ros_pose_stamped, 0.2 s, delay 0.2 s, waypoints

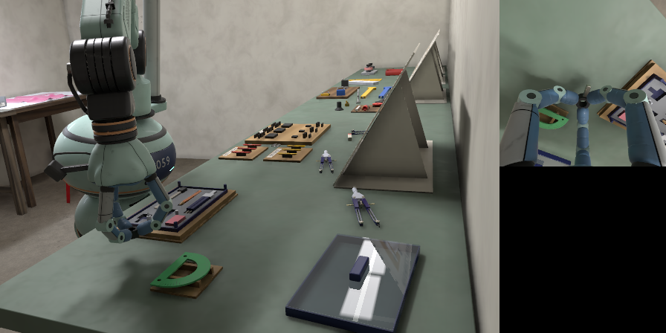R 335 -516 40, 1 0 -100, -6 100 0, 15, tips 0 -16 131, 14 7 132, -13 8 132. Base. Camera 749 -1011 316, -38 88 -28, 92 38 -7
pose: {position: {x: 0.3353, y: -0.5160, z: 0.0397}, orientation: {x: -0.028, y: 1.000, z: -0.001, w: 0.004}}
gripper: {position: 0.0149}
thumb: {thumb_x: 0.0000, thumb_y: -0.0155, thumb_z: 0.1313}
index: {index_x: 0.0140, index_y: 0.0073, index_z: 0.1316}
middle: {middle_x: -0.0130, middle_y: 0.0076, middle_z: 0.1315}
base: {forward: 0.0000, left: 0.0000, turn_left: 0.000}

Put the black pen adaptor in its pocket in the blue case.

pose: {position: {x: 0.3278, y: -0.5007, z: 0.0904}, orientation: {x: 0.271, y: 0.962, z: -0.003, w: 0.015}}
gripper: {position: 0.0015}
thumb: {thumb_x: 0.0000, thumb_y: -0.0118, thumb_z: 0.1290}
index: {index_x: 0.0075, index_y: 0.0041, index_z: 0.1277}
middle: {middle_x: -0.0072, middle_y: 0.0048, middle_z: 0.1276}
base: {forward: 0.0001, left: 0.0003, turn_left: 0.000}
